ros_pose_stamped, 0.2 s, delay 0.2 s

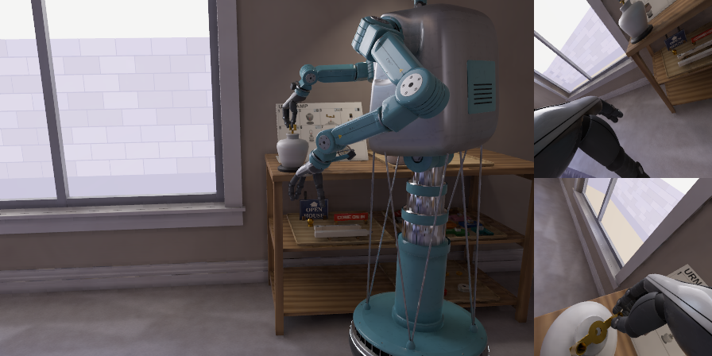R 607 47 928, -12 9 -99, 99 -6 -13, 2, tips 15 37 125, 24 55 125, 6 53 126. L 180 374 747, 0 0 -100, -100 0 0, 96, tips 15 12 123, 21 -106 124, 4 -106 125. Base. Camera -693 1260 1097, 75 -62 -22, -64 -77 -2
right_pose: {position: {x: 0.6074, y: 0.0473, z: 0.9281}, orientation: {x: -0.728, y: -0.682, z: 0.014, w: 0.075}}
right_gripper: {position: 0.0022}
right_thumb: {thumb_x: 0.0149, thumb_y: 0.0369, thumb_z: 0.1245}
right_index: {index_x: 0.0235, index_y: 0.0548, index_z: 0.1254}
right_middle: {middle_x: 0.0059, middle_y: 0.0533, middle_z: 0.1256}
left_pose: {position: {x: 0.1795, y: 0.3737, z: 0.7475}, orientation: {x: -0.707, y: 0.707, z: 0.000, w: 0.000}}
left_gripper: {position: 0.0960}
left_thumb: {thumb_x: 0.0151, thumb_y: 0.0120, thumb_z: 0.1231}
left_index: {index_x: 0.0212, index_y: -0.1057, index_z: 0.1242}
left_middle: {middle_x: 0.0041, middle_y: -0.1062, middle_z: 0.1253}
base: {forward: 0.0000, left: 0.0000, turn_left: 0.000}

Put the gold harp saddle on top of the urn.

right_pose: {position: {x: 0.6058, y: 0.0485, z: 0.9245}, orientation: {x: -0.727, y: -0.682, z: 0.015, w: 0.077}}
right_gripper: {position: 0.0000}
right_thumb: {thumb_x: 0.0139, thumb_y: 0.0448, thumb_z: 0.1225}
right_index: {index_x: 0.0236, index_y: 0.0521, index_z: 0.1246}
right_middle: {middle_x: 0.0064, middle_y: 0.0480, middle_z: 0.1229}
left_pose: {position: {x: 0.1795, y: 0.3738, z: 0.7476}, orientation: {x: -0.707, y: 0.707, z: 0.000, w: 0.000}}
base: {forward: -0.0001, left: 0.0000, turn_left: 0.000}
